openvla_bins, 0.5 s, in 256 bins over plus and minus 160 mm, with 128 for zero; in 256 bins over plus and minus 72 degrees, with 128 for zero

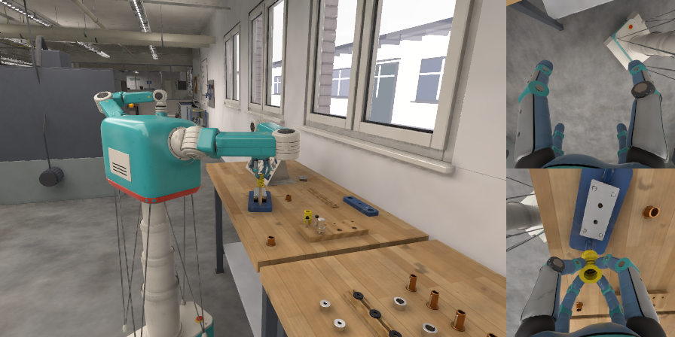R 34 28 1294, 2 96 27, 86 12 -49, 25, tips 0 -18 122, 18 0 122, 0 20 122, -20 0 122. L -519 -198 1679, -1 97 26, 72 19 -66, 126, tips 0 73 123, 73 0 123, 0 -73 123, -73 0 123. Base. Camera 529, 1 -97 -26

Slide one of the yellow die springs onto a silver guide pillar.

128 163 137 128 128 128 21 128 128 128 128 128 128 128 128 128 128 128 128 128 128 128 128 128 128 255 128 128 128 128 128 128 128 128 128 128 128 128 128 128 128
